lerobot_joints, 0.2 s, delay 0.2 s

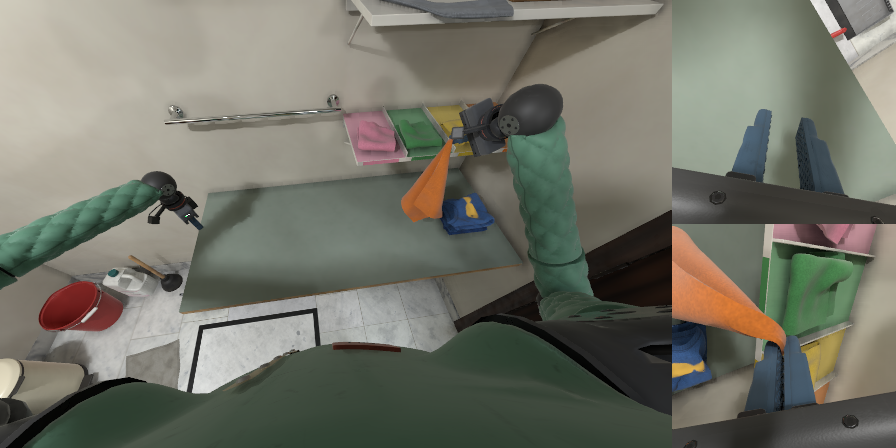R joints 12 42 9 140 40 -101 96, 617 -412 1243, 71 -1 -71, 67 35 66, 3. L joints 48 63 -68 101 71 -76 -14, 700 440 901, 0 -5 -100, 77 64 -3, 22. Torso joints 854. Base. Head -9 54. Camera 133 -10 1603, 57 -9 -82, -15 -99 0
{"right_j1.pos": 12.1, "right_j2.pos": 42.0, "right_j3.pos": 9.4, "right_j4.pos": 140.2, "right_j5.pos": 40.4, "right_j6.pos": -101.3, "right_j7.pos": 95.9, "right_grip.pos": 3, "left_j1.pos": 47.8, "left_j2.pos": 63.4, "left_j3.pos": -67.6, "left_j4.pos": 101.3, "left_j5.pos": 71.3, "left_j6.pos": -75.8, "left_j7.pos": -14.3, "left_grip.pos": 20, "t1.pos": 854.1, "forward.pos": 0.0, "left.pos": 0.0, "turn_left.pos": 0.0, "pan.pos": -8.6, "tilt.pos": 54.4}

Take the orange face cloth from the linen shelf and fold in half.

{"right_j1.pos": 18.5, "right_j2.pos": 42.4, "right_j3.pos": -4.4, "right_j4.pos": 141.4, "right_j5.pos": 36.8, "right_j6.pos": -103.8, "right_j7.pos": 108.9, "right_grip.pos": 1, "left_j1.pos": 47.8, "left_j2.pos": 63.5, "left_j3.pos": -67.6, "left_j4.pos": 101.4, "left_j5.pos": 71.3, "left_j6.pos": -75.8, "left_j7.pos": -14.2, "left_grip.pos": 20, "t1.pos": 853.9, "forward.pos": -0.1, "left.pos": 0.0, "turn_left.pos": 0.0, "pan.pos": -8.7, "tilt.pos": 54.3}
